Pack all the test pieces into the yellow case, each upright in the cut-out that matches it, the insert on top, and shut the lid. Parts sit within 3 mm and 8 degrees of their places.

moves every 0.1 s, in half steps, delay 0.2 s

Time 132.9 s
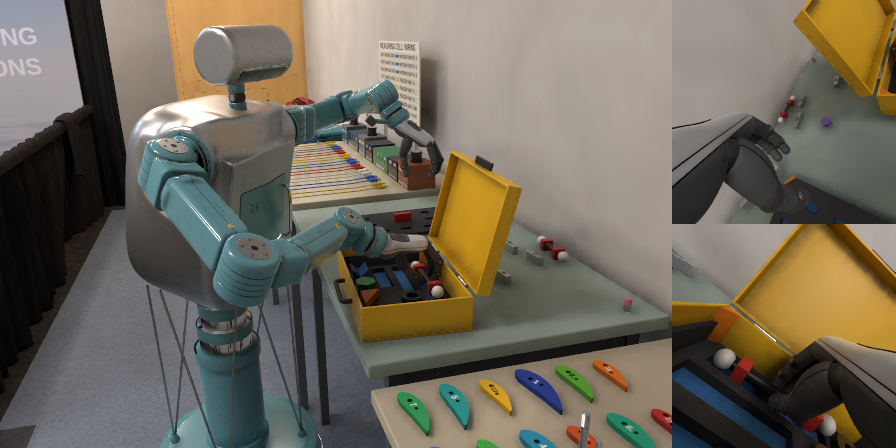C520 R538631528540591511591459507006t515537624i522558626m505559625e456593459 L547595612500600500409501541050t515486625i521421625m504421625e499560690

R497502497495498509500t500497500i500501499m500502499
R497502497495498509500t499495500i500502499m500503499
R495502498493500509500t499493500i500502499m500504499
R496502500494500511500t499492501
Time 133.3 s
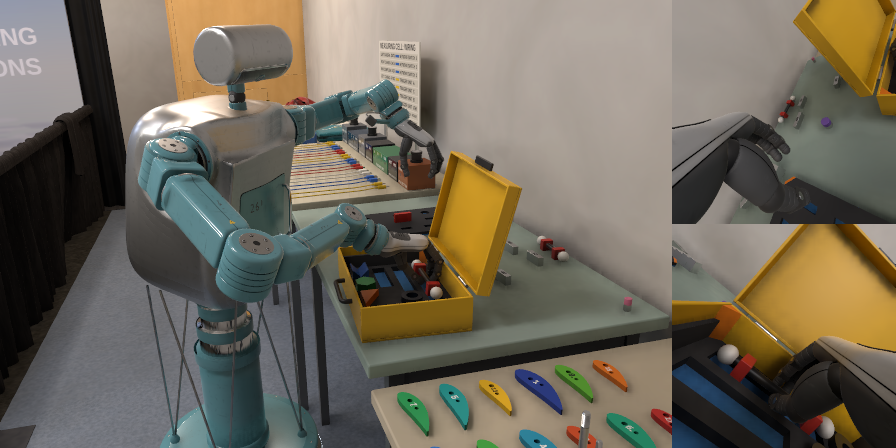C520 R538631527536593509593463509009t516537623i522561626m505561625e457591459 L547595612500600499409501541050t515486625i521421625m504421625e499560690

R497502499494498511500t498491502m500503500
R497502499495498509500t498490503
Rt498490503m500503501
Rt498490502
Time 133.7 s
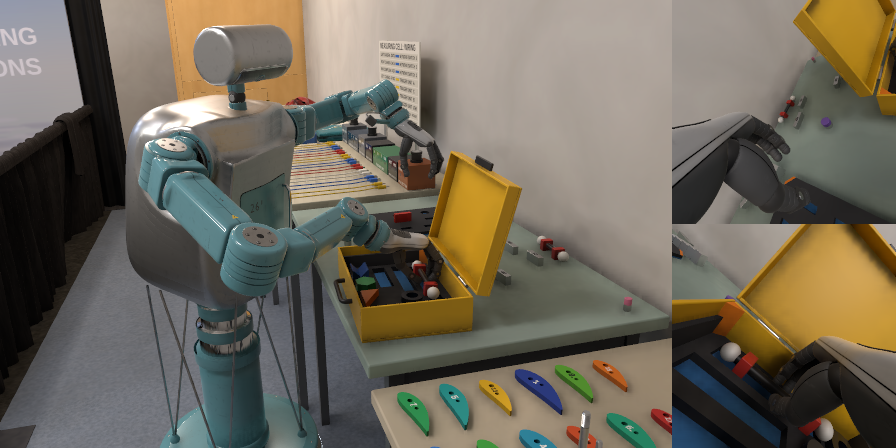C520 R537631527530595505595469511012t516536622i522563625m505563624e459588460 L547594612500600500409501541050t515486625i521421625m504421625e499560690

Rt498489502
hold
Rt498488502
R499506498500500496500t499489503i499501500m499502501
R498506494501500482500t500496501i499498499m499501500
